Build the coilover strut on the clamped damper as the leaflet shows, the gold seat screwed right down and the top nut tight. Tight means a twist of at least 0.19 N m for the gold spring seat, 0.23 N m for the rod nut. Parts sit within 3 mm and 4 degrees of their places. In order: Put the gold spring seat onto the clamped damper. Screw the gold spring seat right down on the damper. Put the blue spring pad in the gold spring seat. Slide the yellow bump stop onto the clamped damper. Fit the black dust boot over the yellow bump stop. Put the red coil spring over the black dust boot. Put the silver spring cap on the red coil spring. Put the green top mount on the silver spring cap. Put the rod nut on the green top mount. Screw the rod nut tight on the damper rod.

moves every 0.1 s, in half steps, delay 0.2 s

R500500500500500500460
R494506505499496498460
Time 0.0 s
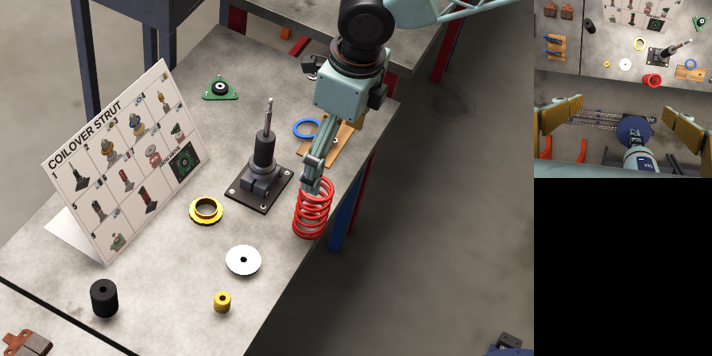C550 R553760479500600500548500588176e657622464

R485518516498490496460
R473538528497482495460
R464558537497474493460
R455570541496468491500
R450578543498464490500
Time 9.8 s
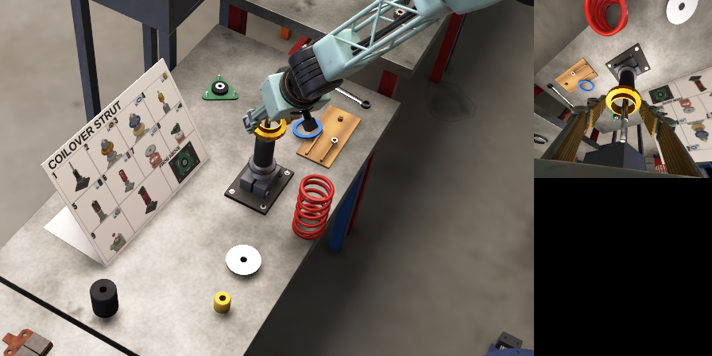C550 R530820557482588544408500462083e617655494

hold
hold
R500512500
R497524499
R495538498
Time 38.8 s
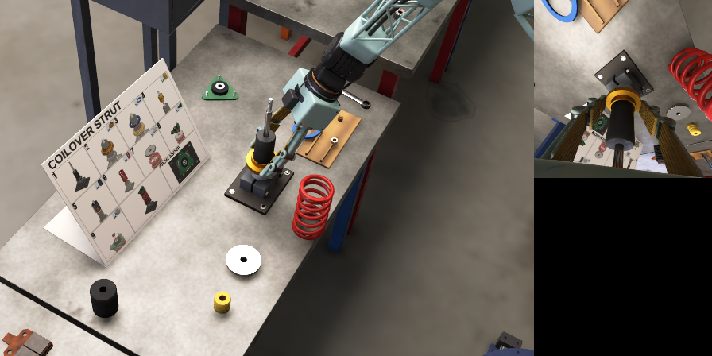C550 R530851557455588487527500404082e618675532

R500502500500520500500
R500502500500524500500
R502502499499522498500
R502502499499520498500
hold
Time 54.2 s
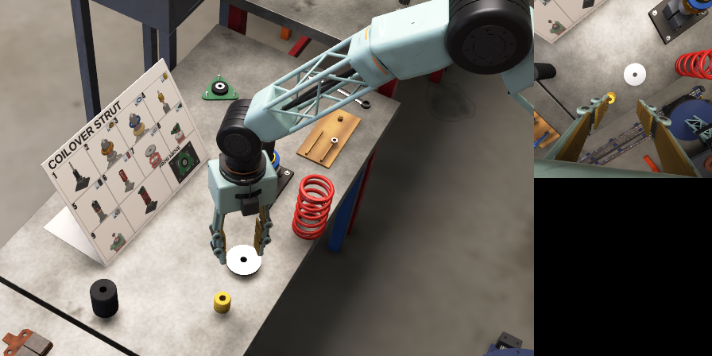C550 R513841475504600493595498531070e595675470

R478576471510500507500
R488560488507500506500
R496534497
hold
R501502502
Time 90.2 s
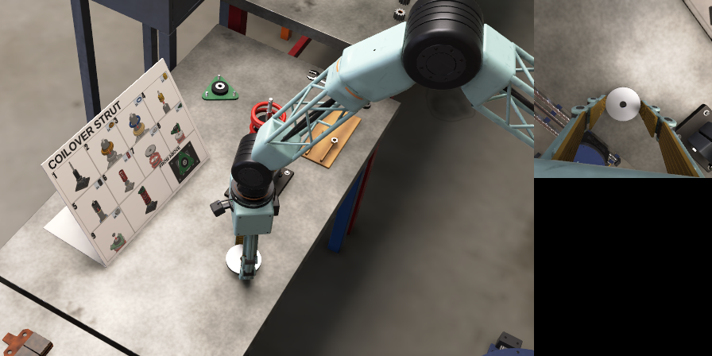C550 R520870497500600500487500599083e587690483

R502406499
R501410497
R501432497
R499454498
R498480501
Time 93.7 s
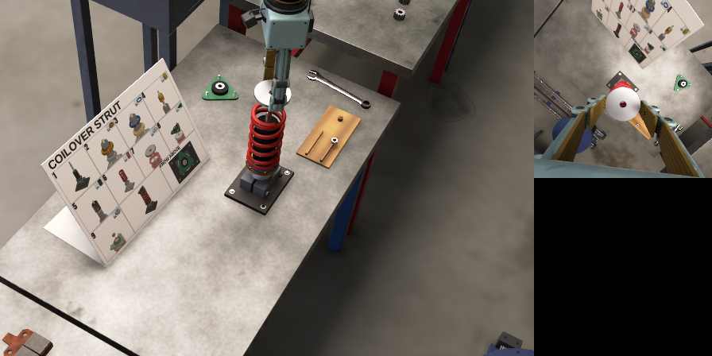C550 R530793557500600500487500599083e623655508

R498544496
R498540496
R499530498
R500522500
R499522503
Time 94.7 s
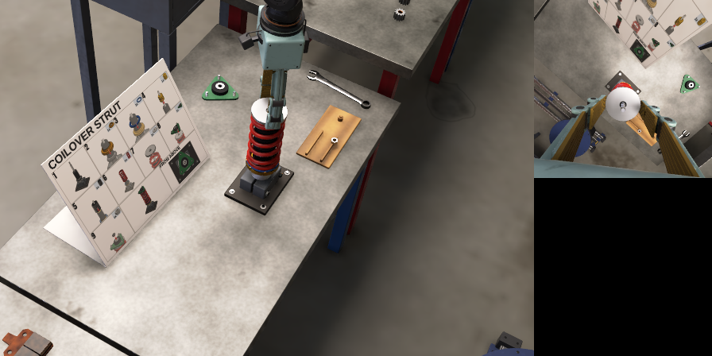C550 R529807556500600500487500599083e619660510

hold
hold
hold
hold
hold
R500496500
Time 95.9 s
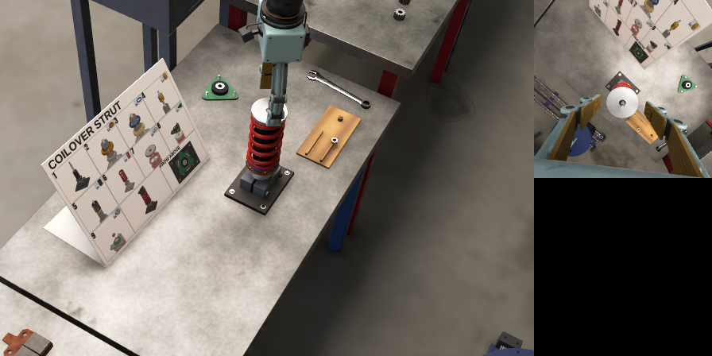C550 R529800557499600500487500599107e621658509

R467494595498514505500
R464526603499514507500
R461550602502514508500
R464560598502514508500
R468562597502516510500
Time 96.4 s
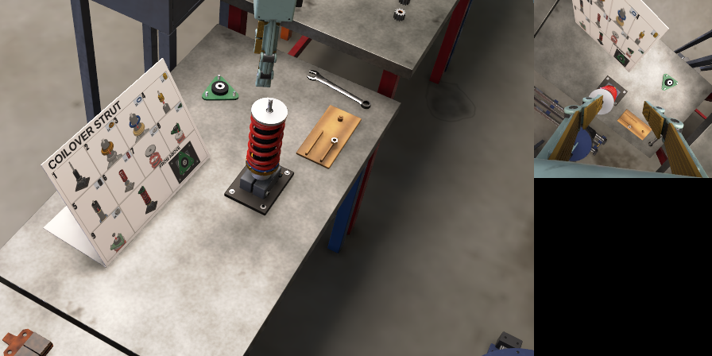C550 R522790576496600499496501600092e620664519

R471564599503516512500
R471564599505514511500
R469566598504514509500
R466570597504514509500
R469574594505514511500
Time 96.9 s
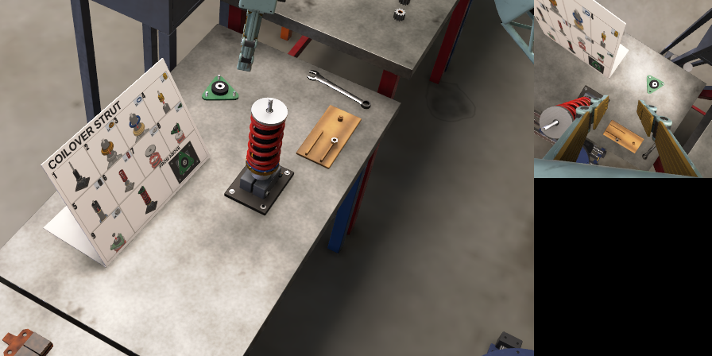C550 R514805601491600500509501600072e613685536

R471574589506516513500
R471576584506516513500
R470588578505516511500
R474600572505516511500
R480608560508516512500
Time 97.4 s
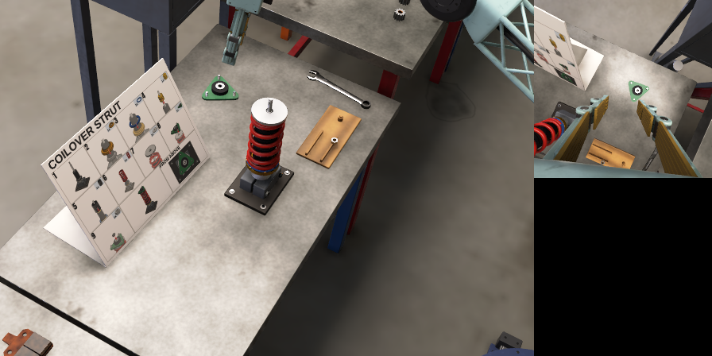C550 R506825626484599503523501597072e607717552

R482606546508516512500
R487604533507516510500
R491602524507514510500
R497580512506510508500
R498552505505508506500
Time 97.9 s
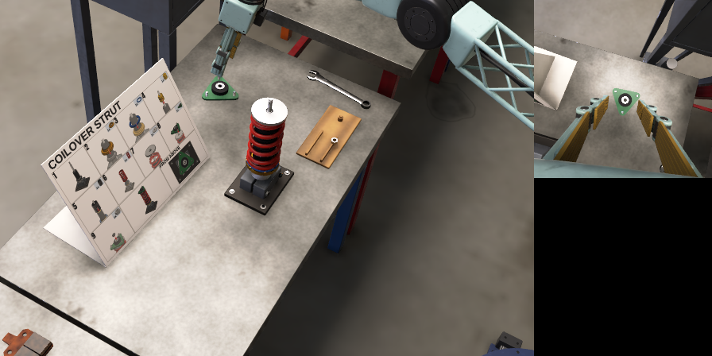C550 R502849637480598507535501594072e606735558

R499524503
hold
hold
hold
R502514499
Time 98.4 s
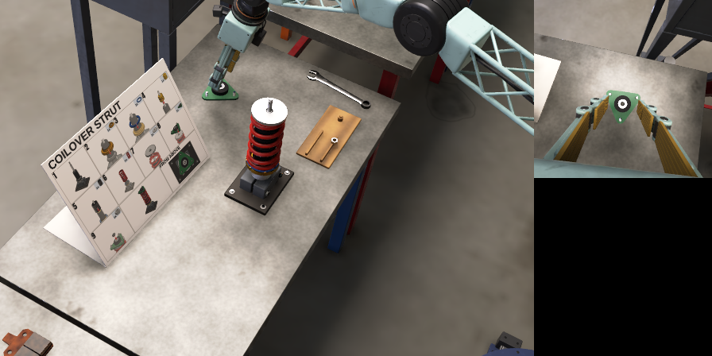C550 R501861639477597511540500591072e605738558

R503524496
R504536498
R502536499
R503534501
R500530500
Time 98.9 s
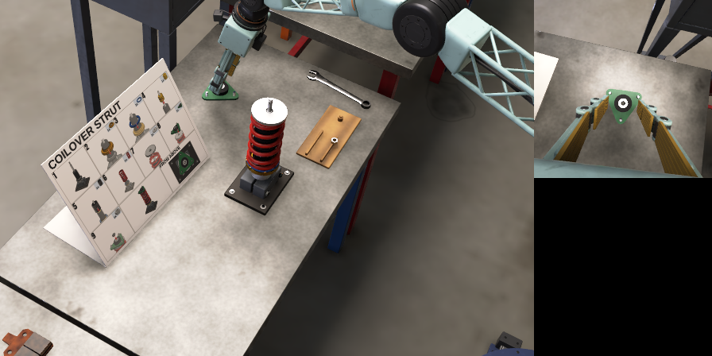C550 R502865639477597511540500591072e605740558

R500516500
hold
hold
R500498500500500500461
R500502500
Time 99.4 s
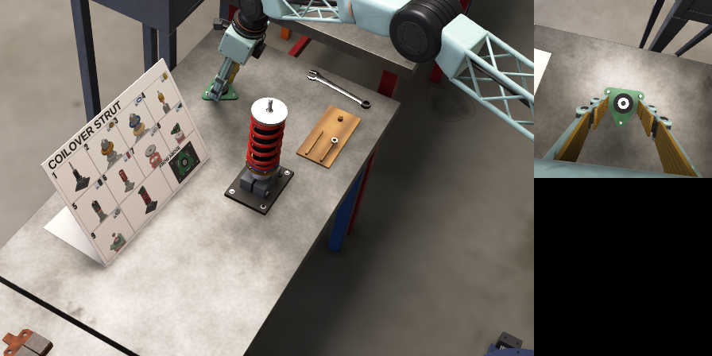C550 R502871639477597511540500591072e605744559

hold
hold
hold
hold
hold
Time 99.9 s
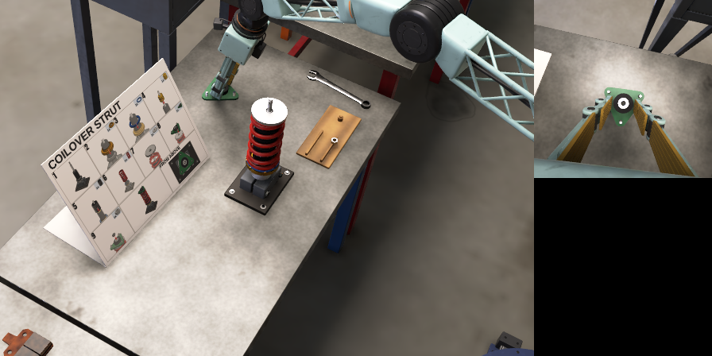C550 R502871639477597511540500591048e605744559

hold
R500496500
R498484501
R498464501500498500500
R498438501500492500500
R499418498500488500500
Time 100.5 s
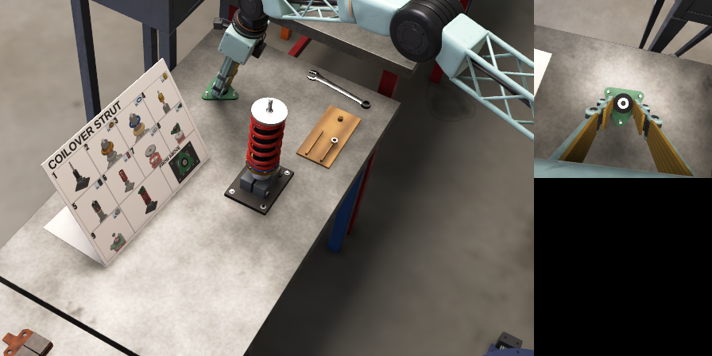C550 R502869639476597511540500592047e605742559

R498406496498484501500
R499408494497484499500
R498428496497486499500
R501450497499492498500
R500476500500496500500
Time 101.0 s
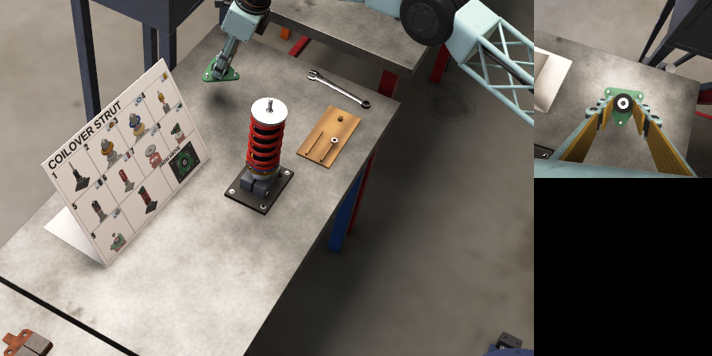C550 R501850638475596509531499595047e607730558

hold
hold
hold
R504482494500496500500
R508464483500492500500
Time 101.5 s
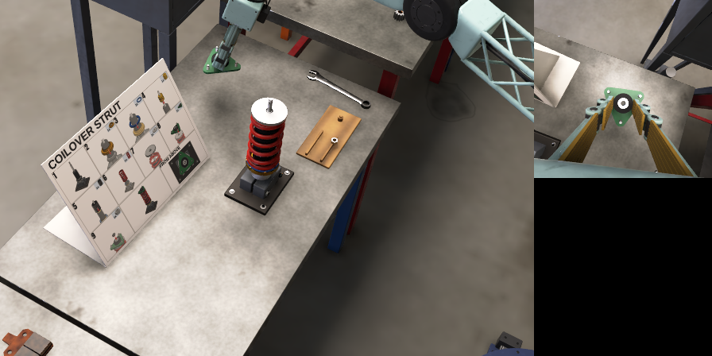C550 R501843638475597507527500596047e608728558

R513434467500488500500
R517416452499482498500
R521402446498478496500
R523400445498478496500
R522398443496478497500
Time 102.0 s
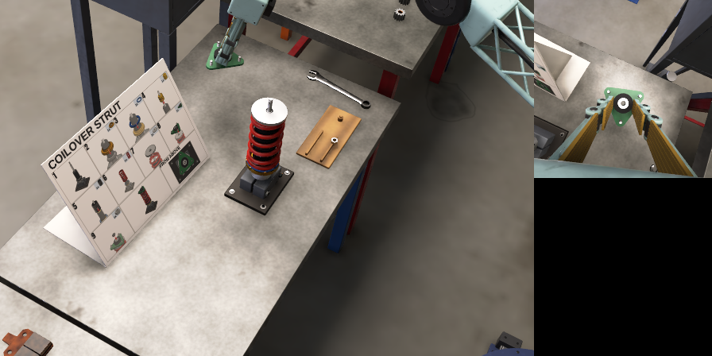C550 R503832632473596506518499598047e611713554

R521394442496476497500
R521398437496476495500
R523408432496474495500
R528414423496474497500
R533422414496474497500
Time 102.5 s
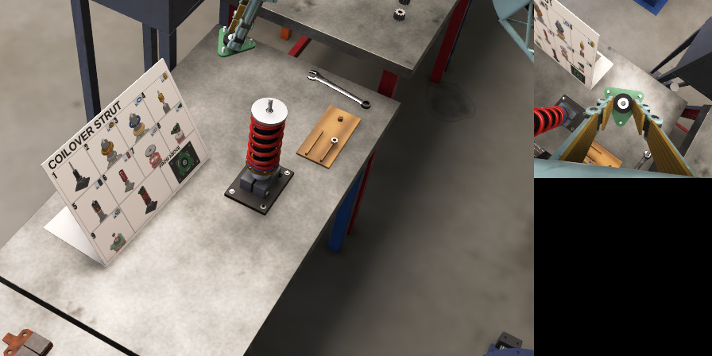C550 R509806617473596501498498600047e618688544

R536434406496474497500
R538448401496474497500
R539464394496474495500
R540476391496474495500
R542488392496474495500
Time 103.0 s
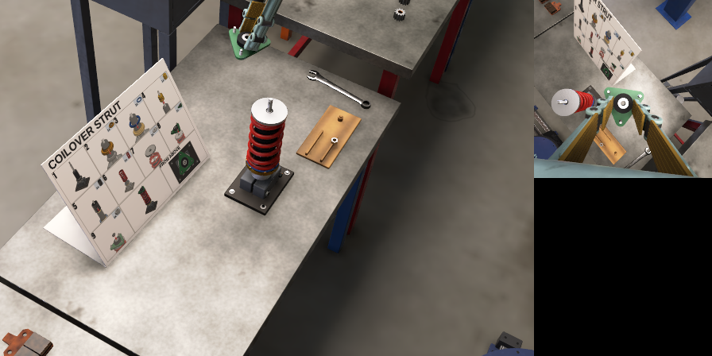C550 R518788595473596496476497597047e628665531

R545496393496476495500
R542508396496476495500
R532520408496476497500
R521528435496480497500
R511530462496486497500
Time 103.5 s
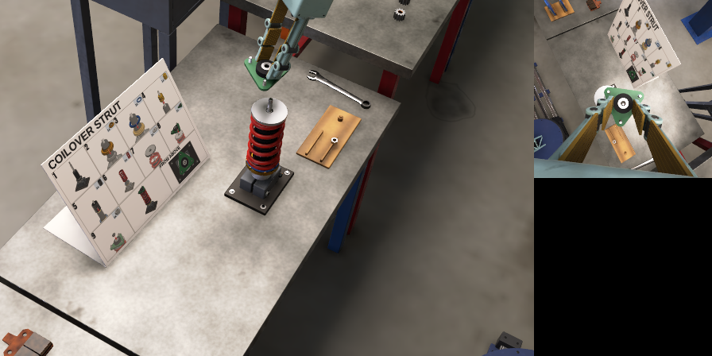C550 R529786565475596490454498589047e636647514

R504520485496492497500
hold
hold
R497508499
R494518501
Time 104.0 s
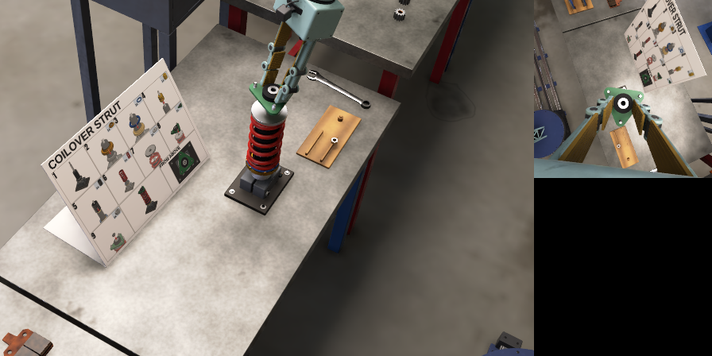C550 R532791558478597487446499584047e635648514

R494524501
R496526502
R500530500
R500532500
R500528500
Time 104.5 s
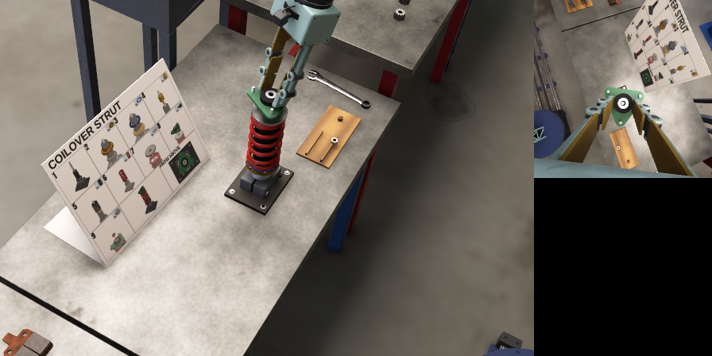C550 R531796558478597486446500584047e632651515

R500522500
R500510500
hold
hold
hold
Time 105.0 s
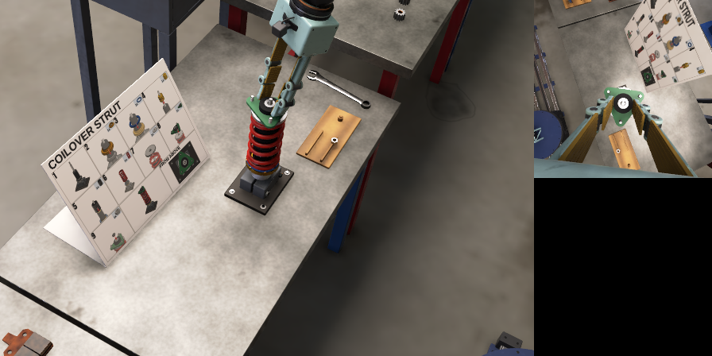C550 R531802558478597486446500584047e631653516

R500500500499500498518
hold
hold
hold
R500500500
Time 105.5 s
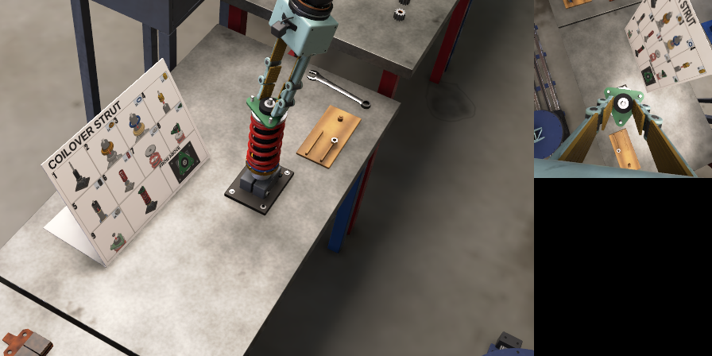C550 R531802558479597486446500584048e630653516

hold
R500498500
R498484501
R501466502
R511442508500506500500
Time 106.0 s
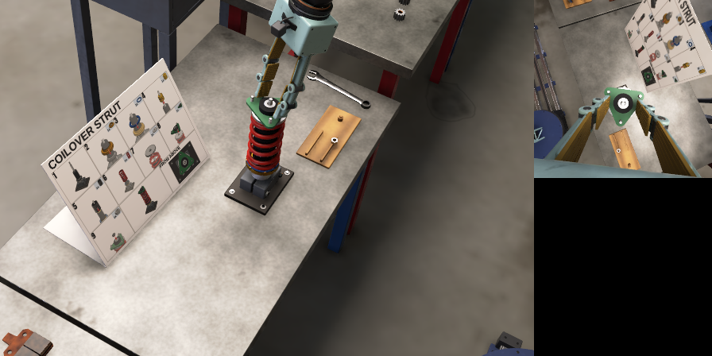C550 R530801558478597486446500584065e631653516

R525434517501512497468
R546454534503520496500
R565490549503528492500
R576530559502534490500
R577554561502536490500
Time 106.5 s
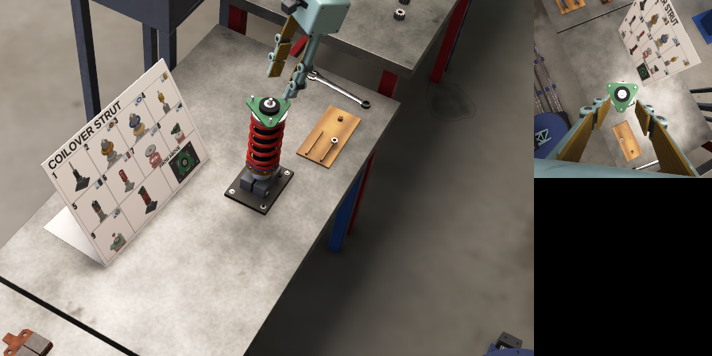C550 R537789562478597490456499590056e638646514

R574572558504536489500
R572576555504534489500
R570578551504532489500
R567580550502532490500
R562584548502534490500
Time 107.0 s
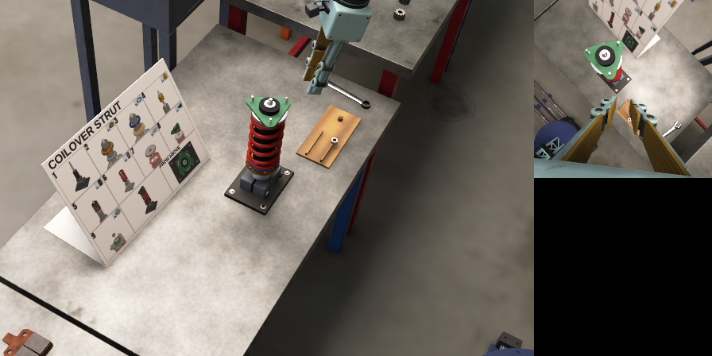C550 R556804577483599497486501599033e642647521

R560592545501534488500
R557596542503536488500
R550600536502536490500
R539606528502536490500
R530610521501534488500
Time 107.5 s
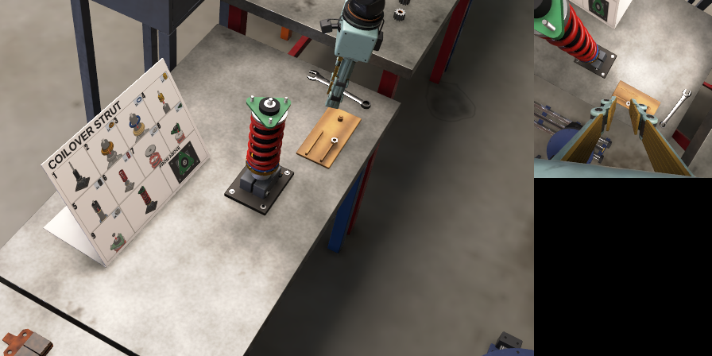C550 R572827589491600500517501599033e640656533

R520608515499534489500
R515600508500530491500
R510578507502522495500
R504552503501516497500
R501526502
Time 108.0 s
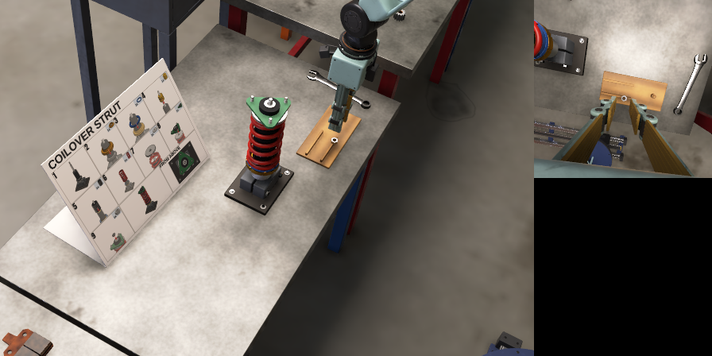C550 R579854594499600499544501590033e631673545

hold
hold
hold
R501512502
R501524502
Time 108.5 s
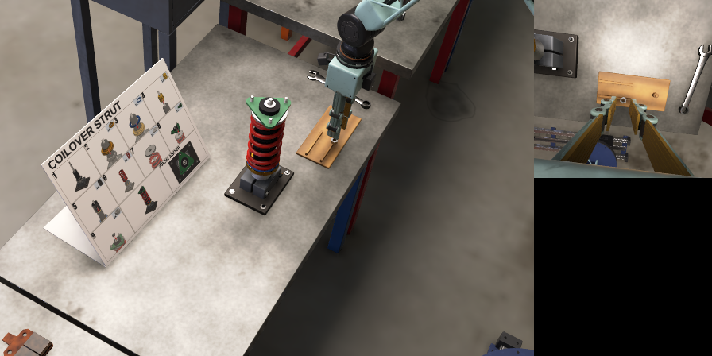C550 R579858594500600500549500587033e629678547

R499536503
R498538501
R500534500
R499528498502500499467
R499514498
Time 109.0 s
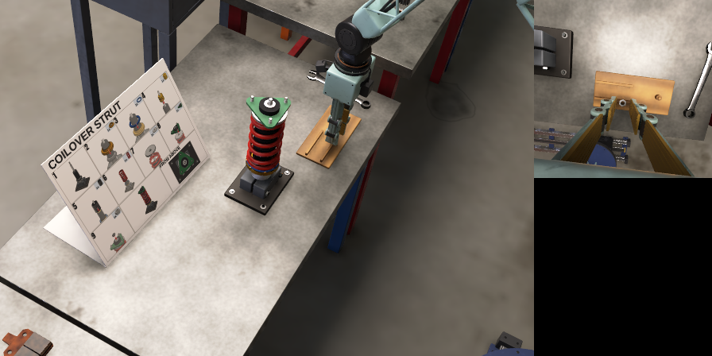C550 R579866594500600500549500587033e627682549

hold
R500500500501500502500
R500500500
hold
R502498499
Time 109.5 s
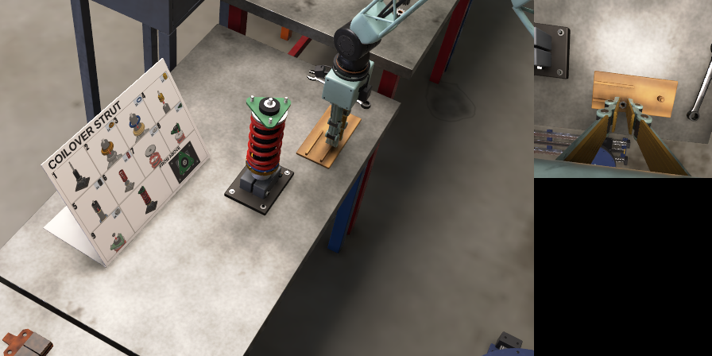C550 R578868594500600501549499587016e625685550

R502486499500498500500
R501470497500494500500
R498442496500480500500
R497420499499466498500
R497406499499456498500
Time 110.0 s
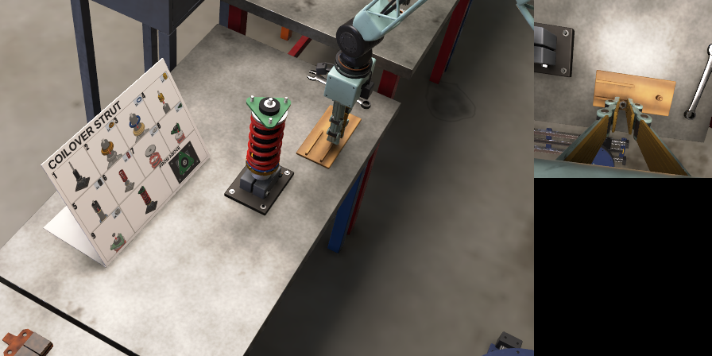C550 R579864594500600501546500589016e626682549

R498412501497454499500
R500432500496462497500
R499456503496474497500
R497482504499486498500
hold
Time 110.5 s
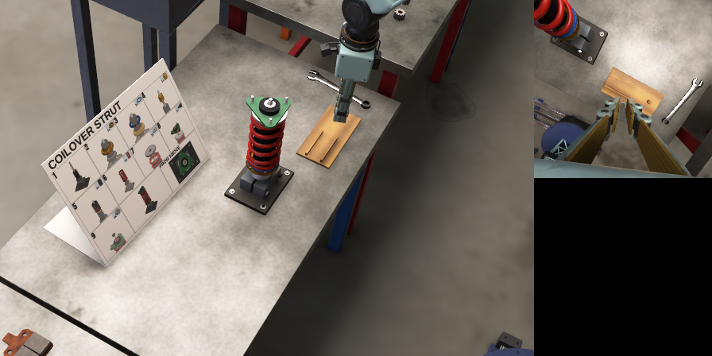C550 R578844594500600500512500599016e633669542

hold
R500500500
R500496500
R499482498500492500500
R501462497500480500500
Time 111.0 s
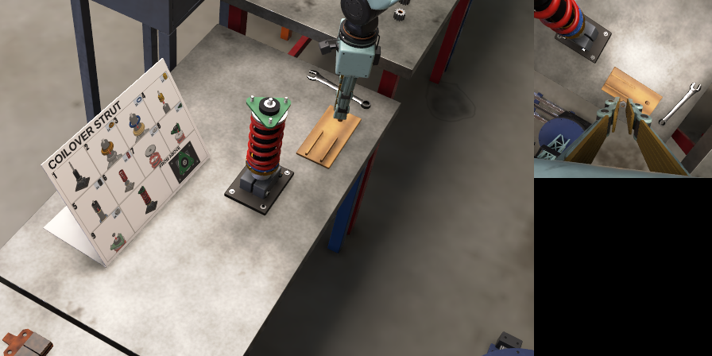C550 R578842594500600500508500600016e634668542

R500434496500462500500
R500412496500450500500
R504394498499442498500
R505386502498436496500
R504384505496434497500
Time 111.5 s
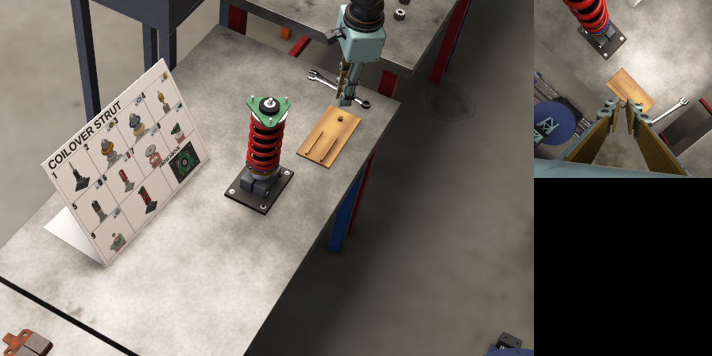C550 R578827593499600501478499598016e638660537

R499388503496436497500
R493394499497434499500
R484402490499434498500
R467420476499434498500
R448440460499434498500
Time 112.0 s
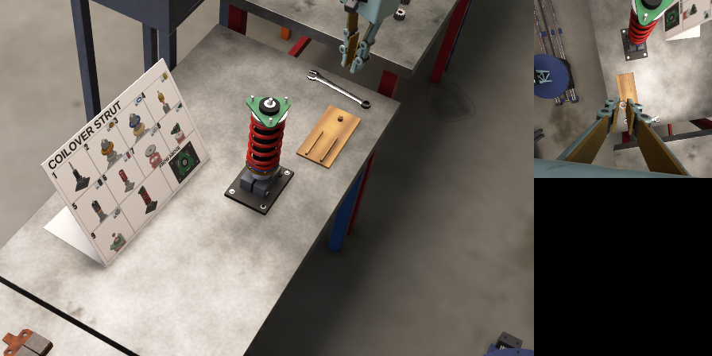C550 R578798593499600500427499568016e648646528

R427468448499434498500
R415486436499434498500
R407498429500434500500
R404496426498434501500
R404492428499434503500
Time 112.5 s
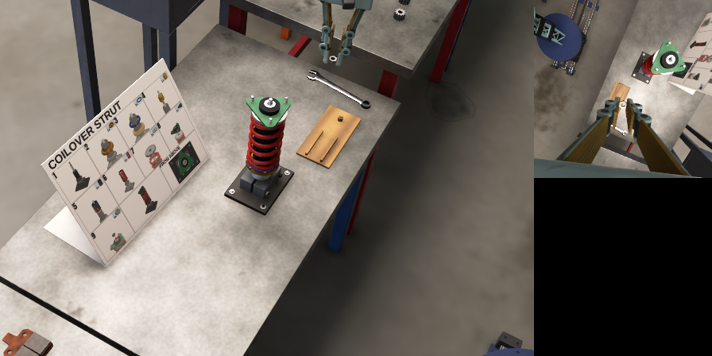C550 R562787581501600500401501515016e644644519

R406492431497436504500
R410492434497436504500
R417496440497434504500
R433518452499436503500
R451534466499442503500
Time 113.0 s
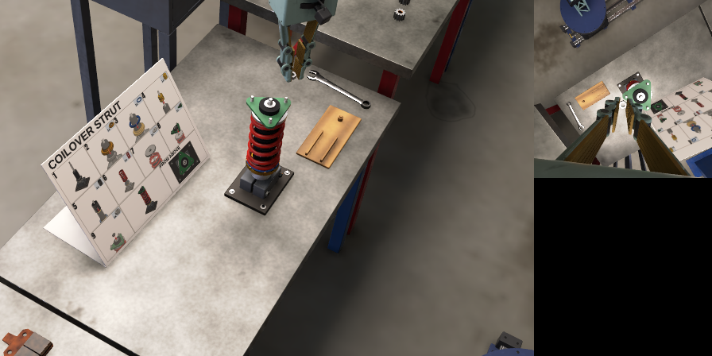C550 R538784563501600500410501457016e631649510

R472544482497456504500
R488540492497472504500
R497524499499486503500
hold
hold
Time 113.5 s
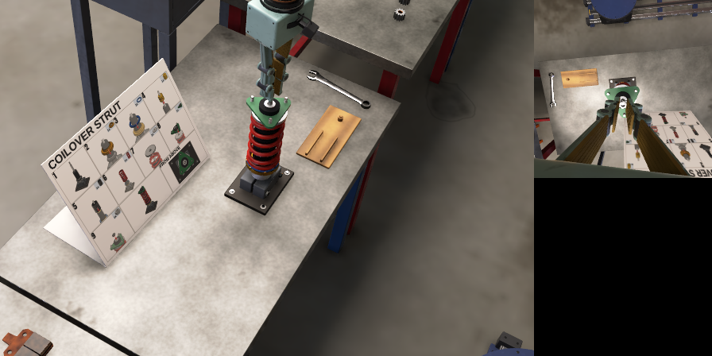C550 R529793557500600500435500424016e622656508

hold
R502508499
R503518501
R503524501
R501522502
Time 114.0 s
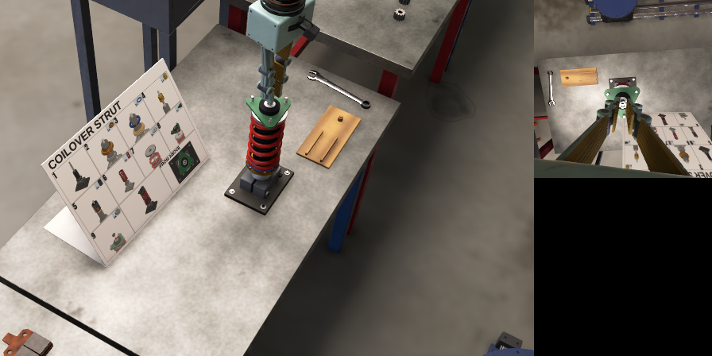C550 R529794556500600500435500424016e622656508

R500514500
hold
hold
R498506501501524502500
R498506501501548502500
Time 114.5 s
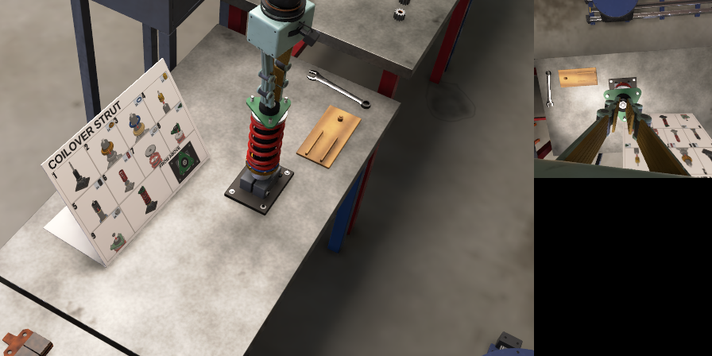C550 R529797556500600500435500424016e621657508

R500506500500568500500
R500506500500576500500
R500506500500582500500
R500506500500584500500
R499506498500584500500
